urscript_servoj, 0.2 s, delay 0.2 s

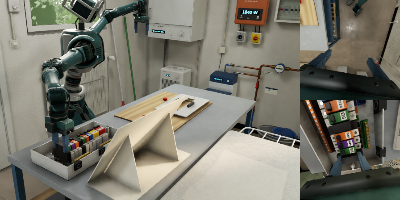R joints 102 117 -101 41 -94 85 -123, -13 -809 77, 0 0 -100, 74 -68 0, 44. L joints 139 51 -114 81 -63 110 -117, 447 343 392, 0 0 -100, -57 82 0, 110. Torso joints 424. Base. Camera 156 -1805 624, 16 93 -34, 99 -16 4
servoj([1.7877, 2.0420, -1.7674, 0.7188, -1.6368, 1.4915, -2.1400]) # right
rq_move(153) # right
servoj([2.4261, 0.8981, -1.9916, 1.4213, -1.0991, 1.9142, -2.0359]) # left
rq_move(0) # left
set_torso([0.424])
set_base([0.000, 0.000, 0.0000])

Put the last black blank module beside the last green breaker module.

servoj([1.7966, 2.0450, -1.7830, 0.7198, -1.6340, 1.4826, -2.1404]) # right
rq_move(180) # right
